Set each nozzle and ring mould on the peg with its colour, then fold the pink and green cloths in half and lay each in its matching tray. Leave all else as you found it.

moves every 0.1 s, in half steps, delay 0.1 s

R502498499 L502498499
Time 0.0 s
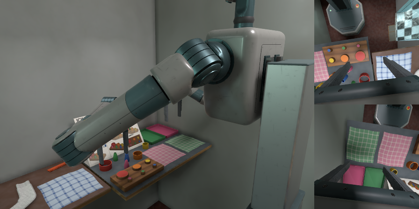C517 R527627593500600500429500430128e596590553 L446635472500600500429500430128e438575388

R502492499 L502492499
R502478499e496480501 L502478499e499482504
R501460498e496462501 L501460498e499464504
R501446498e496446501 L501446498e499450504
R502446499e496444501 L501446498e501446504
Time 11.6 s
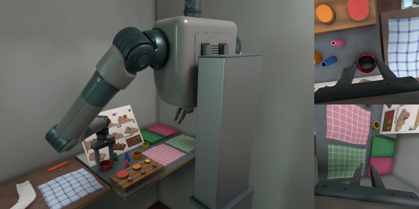C517 R534632588469590531439456566028e615603516 L424669509500600500429500430072e411586426

hold
L502494499
L505470495502500501497e486488496
L512442487
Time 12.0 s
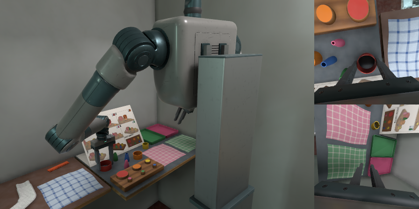C517 R534632588469590531439456566028e615603516 L424669509500600499429500430070e411586427

L533428463
L558432437
L581454414
L593474401
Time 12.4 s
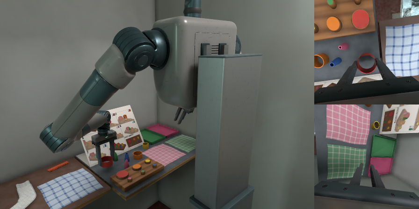C517 R533632589469590531439456566028e615603516 L428659505499600501429500430069e408583422

L599490394
L599496394e518516434
L590498406
L575498421
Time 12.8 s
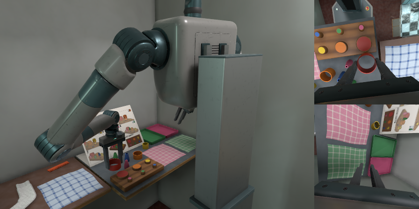C517 R534632588469590531439456566028e614603516 L445656487499600501429500430069e410586408

L552500446
L531500469
hold
hold
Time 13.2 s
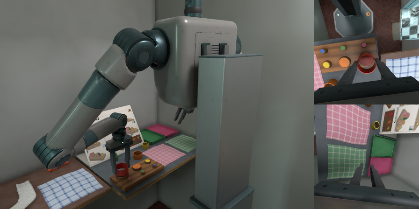C517 R534632588469590531439456566028e614603516 L453656479499600501429500430069e412588404

hold
hold
L501506496
L501514496
L501522498
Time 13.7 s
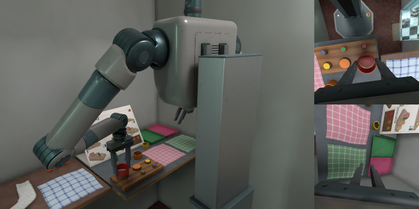C517 R533632588469590531439456566028e614603516 L453657478500600500429500430069e413588403

L502524499
L502520499
L501516496
hold
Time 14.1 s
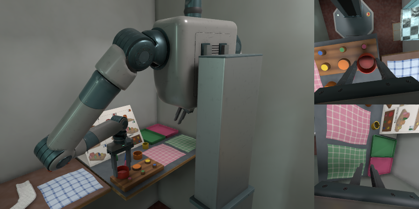C517 R534632588469590531439456566028e614603516 L453660478500600500429500430069e413589403

hold
hold
L501500498498500499517
hold
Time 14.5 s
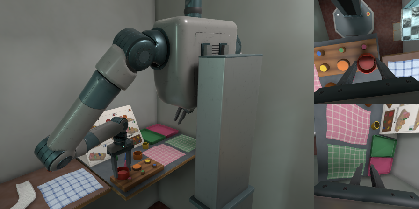C517 R534632588469590531439456566028e614603516 L453661478500600500429500430069e414589403

L501500498500500500500
hold
L501494498
L500468500
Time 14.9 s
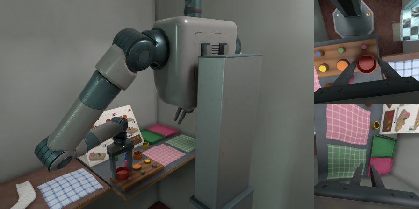C517 R533632588469590531439456566028e614603516 L453661478500600500429500430086e414589403

L502442507
L510434538
L519444574
L527464609e520516619
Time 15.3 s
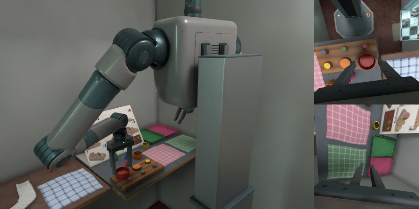C517 R533632588469590531439456566028e614603516 L454655480500600500429500430086e413588405

L532480629498500499497
L533492637
L535496640500500500497
L535496638
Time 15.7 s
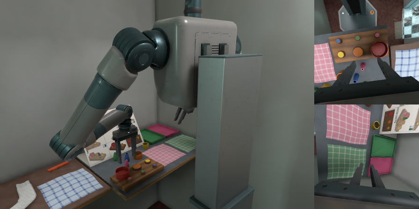C517 R533632589469590531439456566028e614603516 L458651499500600499429500430083e417591425

L535496638502500501497
L535496638
L532500633502500501497
L525518608
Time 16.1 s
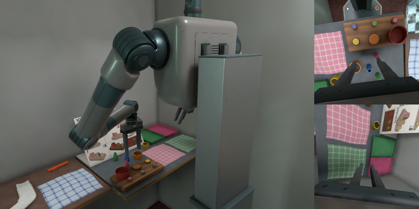C517 R534632588469590531439456566028e614603516 L464651524500600499429499430075e428591451

L517534575
L510536540
L504524518
L501512504
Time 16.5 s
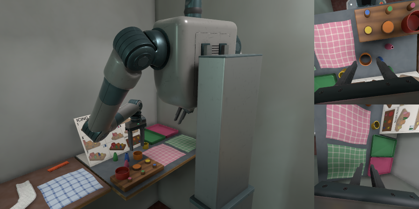C517 R534632589469590531439456566028e614603516 L467655536500600499429499429075e434590459

hold
hold
hold
hold
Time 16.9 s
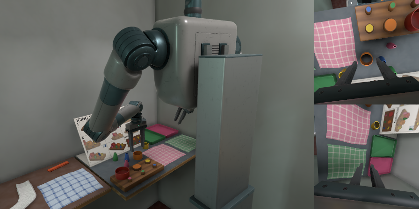C517 R534632589469590531439456566028e614603516 L467656537500600499429500430075e434590459

L499522496e499500498
L499546496
L499566496
L501566498
R501498498 L499550498
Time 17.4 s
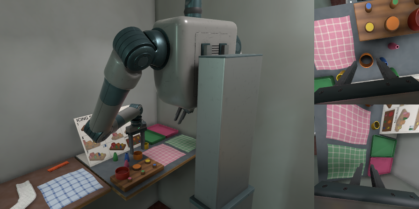C517 R534632589469590531439456566028e614603516 L467664537500600499429499429075e436592459

L499532498
hold
hold
hold
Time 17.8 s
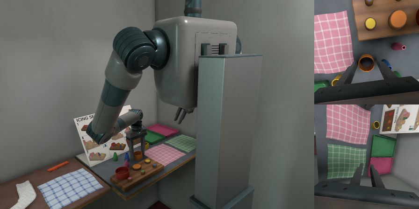C517 R534632589469590531439456566028e615603516 L467669537500600499429500429075e437592458

L501498496502500501497
L501498498502500501496
L501498498500500500497
L499498498500500500500
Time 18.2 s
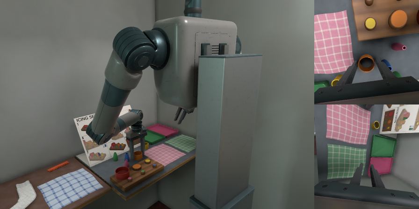C517 R534632589469590531439456566028e615603516 L467669537500600500429500430071e437593458

L499498498500500500497
hold
L501498498500500500497
hold
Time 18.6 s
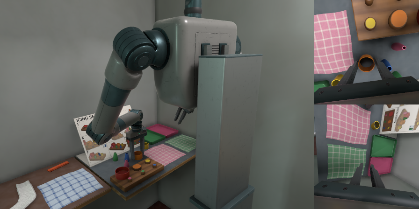C517 R534632589469590531439456566028e615603516 L467669537500600500429500430065e437593458

L501498498500500500497
hold
L499498498500500500497
hold
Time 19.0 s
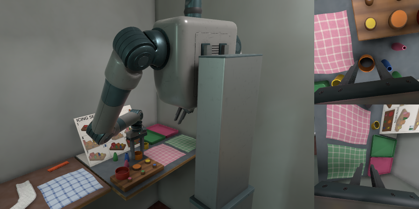C517 R534632589469590531439456566028e615603516 L467669537500600500429500430059e437593458

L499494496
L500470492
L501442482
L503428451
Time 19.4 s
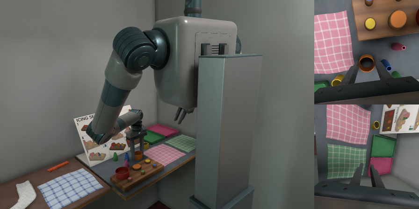C517 R534632589469590531439456566028e615603516 L467668537500600499429499430058e437592458

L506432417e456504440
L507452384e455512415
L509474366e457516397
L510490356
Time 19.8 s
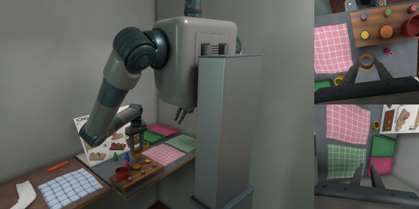C517 R534632589469590531439456566028e615603516 L468657524500600500429500430057e429594446

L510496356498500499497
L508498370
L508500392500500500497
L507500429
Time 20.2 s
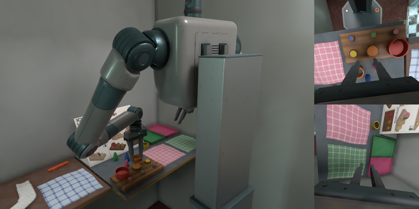C517 R534632588469590531439456566028e615603516 L469656502500600500429500429050e425596428

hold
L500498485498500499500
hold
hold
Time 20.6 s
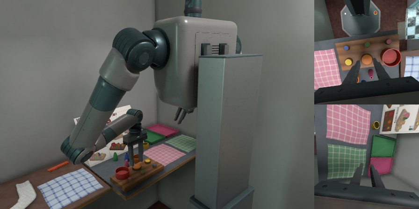C517 R534632589469590531439456566028e614603516 L470657496500600500429500430050e424596425

L501498498500500500497
L500498515500500500497
L498498545
L495498581
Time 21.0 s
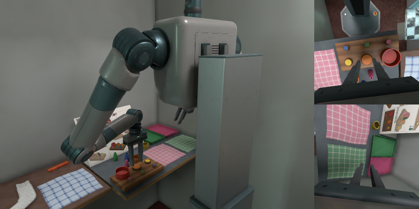C517 R534632589469590531439456566028e614603516 L470657496500600500429500430047e424596425

L492496614
L493496626
L493496625
L494496600502500501525
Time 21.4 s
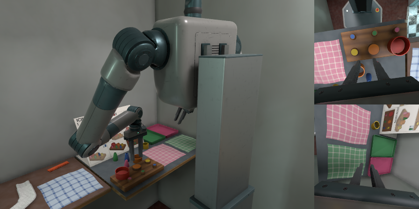C517 R534632589469590531439456566028e614603516 L469657515500600499429499430047e429595443

L497496565
L497496534
hold
hold
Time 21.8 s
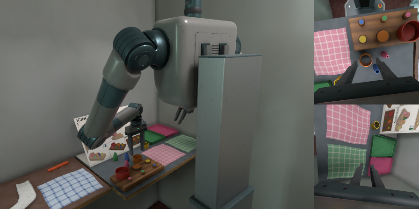C517 R534632589469590531439456566028e615603516 L468656525500600499429499429072e431593449

L500498500
hold
hold
hold
hold
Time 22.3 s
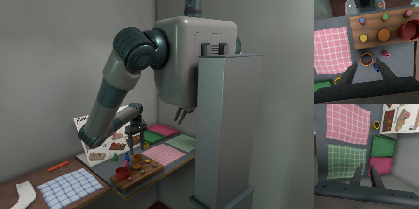C517 R534632589469590531439456566028e615603516 L468656526500600500429500430072e431593450

L499522496
L499546496e505504495
L501566496
L501566498
L501550498
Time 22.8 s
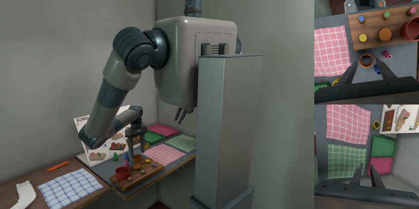C517 R534632589469590531439456566028e615603516 L468663526500600500429500430072e433594449

L501530498
L501514498
hold
hold
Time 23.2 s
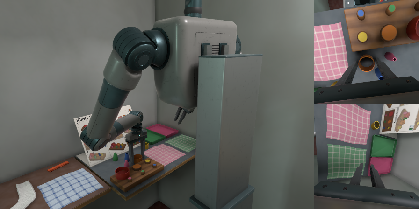C517 R534632589469590531439456566028e615603516 L468669526500600500429500430072e434595448

L499498498500500500497
hold
L499498498500500500497
hold
